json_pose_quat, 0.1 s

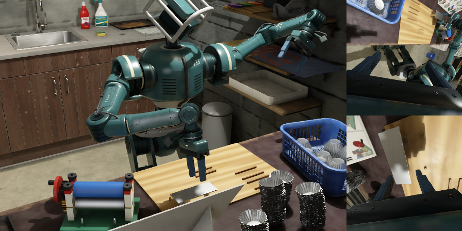R 523 -147 110, 28 2 -96, -96 -6 -28, 56. L 264 420 346, 10 -61 -79, -2 -79 61, 110. Base. Camera 1522 -715 851, -82 39 -42, 43 90 0
{"right": {"position": [0.523, -0.147, 0.110], "rotation": [0.102, -0.722, 0.677, -0.097], "gripper": 0.056}, "left": {"position": [0.264, 0.420, 0.346], "rotation": [0.323, 0.945, 0.006, 0.050], "gripper": 0.110}, "base": [0.000, 0.000, 0.000]}

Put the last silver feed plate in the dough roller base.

{"base": [0.002, -0.005, 0.000]}
